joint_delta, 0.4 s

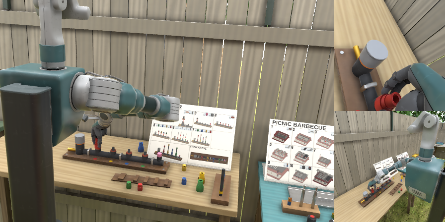R joints 69 28 -96 98 44 -48 43, 526 67 85, 0 0 -100, 74 67 0, 22, tips 14 26 124, 25 62 125, 6 64 125, -10 43 56, -22 42 51. Torso joints 820. Base. Camera -869 -568 745, 93 20 -30, 23 -97 5

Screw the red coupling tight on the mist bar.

R456475543520382360698485t506529490i497487495m500488495r500500500l500500500 B500500500
